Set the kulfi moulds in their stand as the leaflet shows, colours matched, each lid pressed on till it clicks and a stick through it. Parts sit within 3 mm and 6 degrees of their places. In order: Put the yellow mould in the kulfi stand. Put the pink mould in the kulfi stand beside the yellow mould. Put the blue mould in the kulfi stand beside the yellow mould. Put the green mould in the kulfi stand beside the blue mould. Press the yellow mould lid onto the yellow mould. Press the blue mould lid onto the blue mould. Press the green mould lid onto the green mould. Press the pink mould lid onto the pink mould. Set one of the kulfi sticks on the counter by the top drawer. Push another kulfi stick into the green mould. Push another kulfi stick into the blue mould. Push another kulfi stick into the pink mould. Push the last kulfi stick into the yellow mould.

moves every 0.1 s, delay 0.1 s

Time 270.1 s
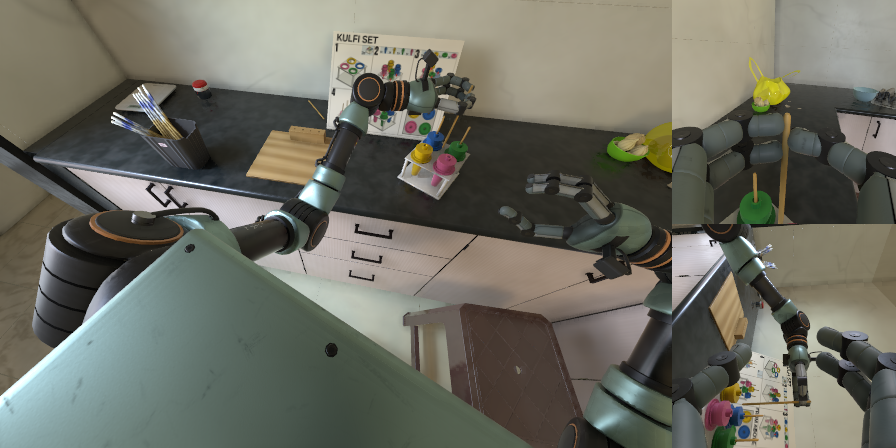C557 R579574309416500554499400500052t500465646i512534647m488534647e598617219 L579567378600498502502500400001t500511630i512493630m488493630e483607319 E532557

L508500491500501500500
L506500494500501500500
hold
hold
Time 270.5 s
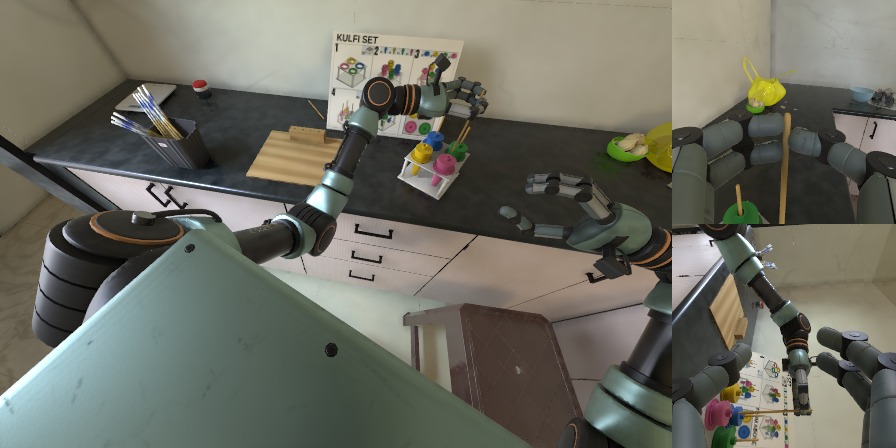C557 R579574309416500554500400500052t500465646i512534647m488534647e598617219 L583568375600498501501500400001t500511630i512493630m488493630e487607316 E532557

L498499499
hold
L499499499
L499500499
L498501499
L497502499t500497498i500503499
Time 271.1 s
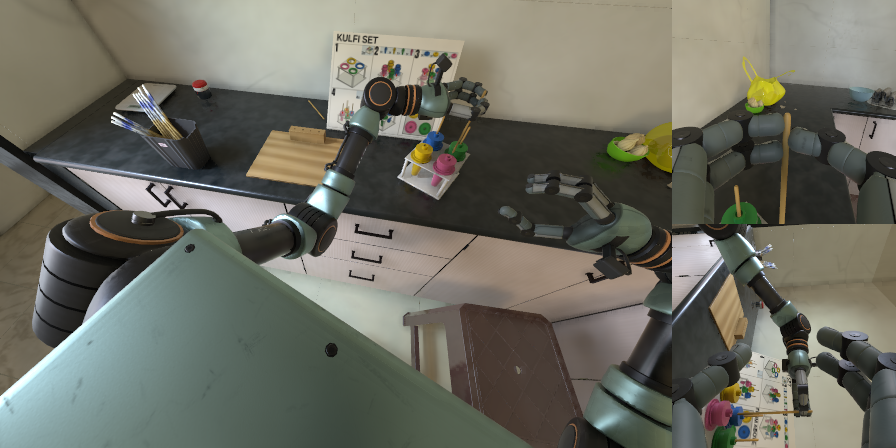C557 R579574309416500554499400500052t500465646i512534647m488534647e598617219 L584568374600498501501500400001t500511630i512493630m488493631e487607316 E532557

L497503500
L497503500501500500500
L498503499
L498503499
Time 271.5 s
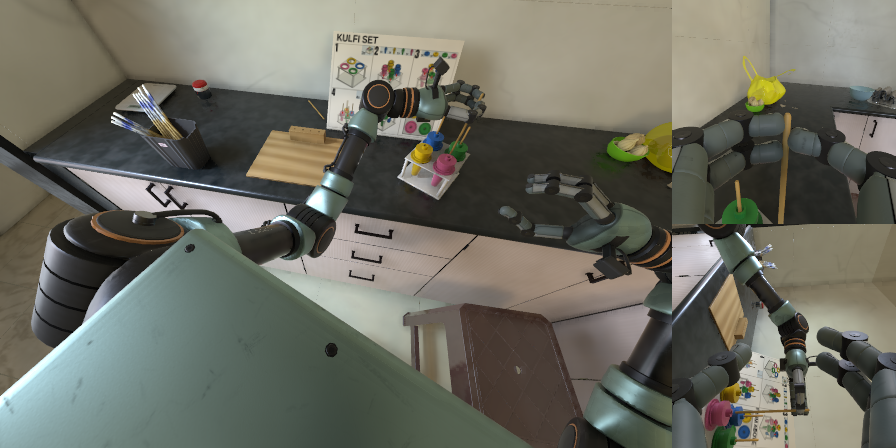C557 R579574309416500554499400500052t500465646i512534647m488534647e598617219 L583570375600498501501501400001t500511630i512493631m488493631e486608315 E532557

L499503499
L499503499
L499503499
L499504499
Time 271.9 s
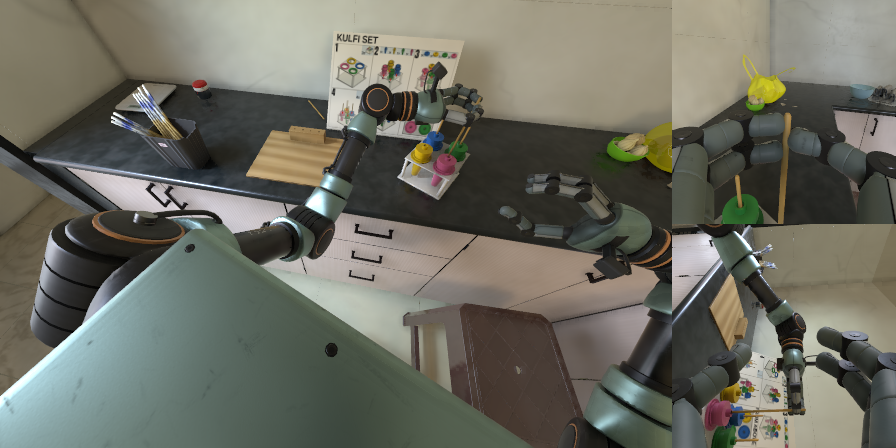C557 R579574309416500554499400500052t500465646i512534647m488534647e598617219 L583572374600498501501501400001t500511630i512493631m488493631e485609315 E532557

L499505499
L499504499
L499504500
L499505500
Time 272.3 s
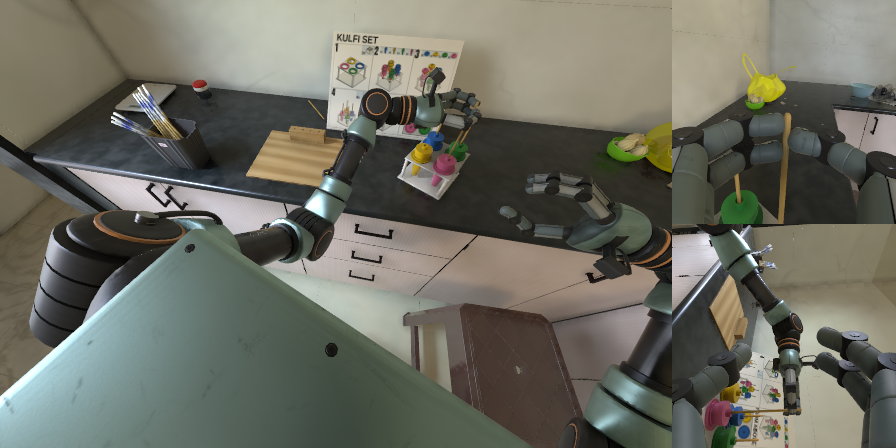C557 R579574309416500554499400500052t500465646i512534647m488534647e598617219 L583574374600498501501501400001t500511630i512493631m488493631e485610314 E532557

L499505499
L499504499
L499504499
L499504499
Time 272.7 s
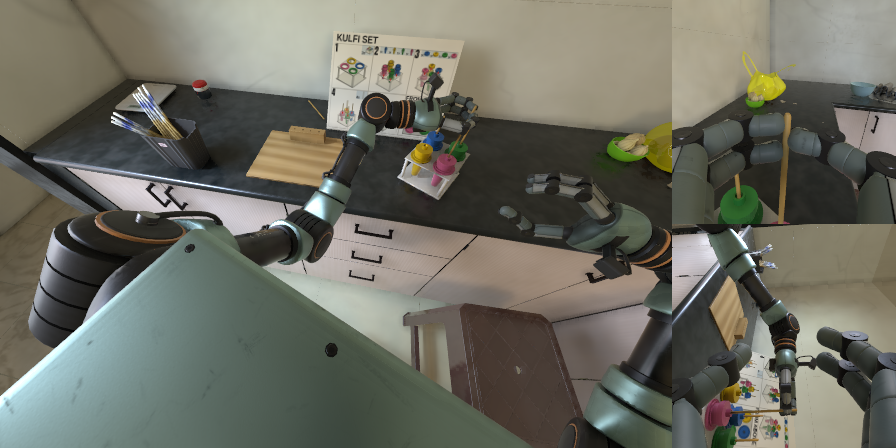C557 R579574309416500554499400500052t500465646i512534647m488534647e598617219 L583576374600498501501501400001t500511630i512493631m488493631e485610314 E532557

L499504499
L499505499
L499505499
L499504500
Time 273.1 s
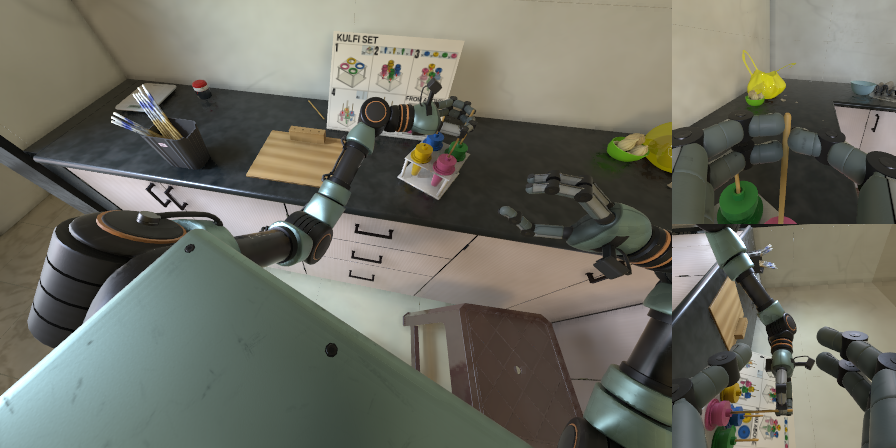C557 R579574309416500554499400500052t500465646i512534647m488534647e598617219 L583579374600498501501501400001t500511630i512493631m488493631e484611313 E532557

L499504500
L498504499
L498504499
L499504499
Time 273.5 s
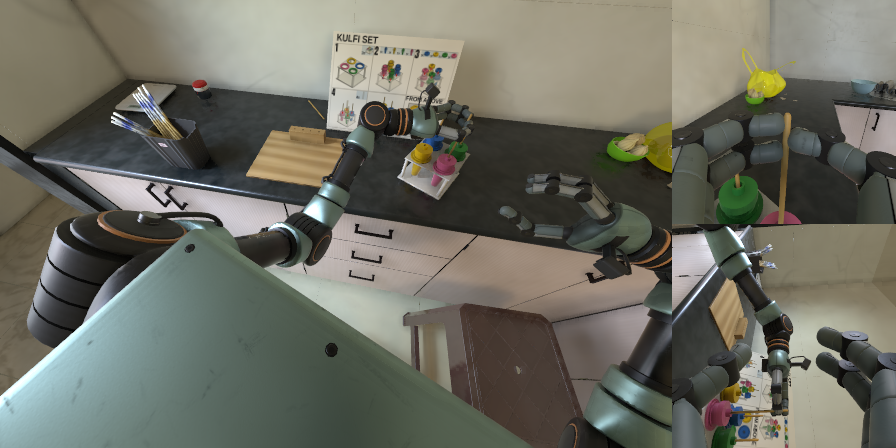C557 R579574309416500554500400500052t500465646i512534647m488534647e598617219 L583581374600498501501501400001t500511630i512493631m488493631e484612312 E532557

L499504499
L499504499
L499504500
L499504499
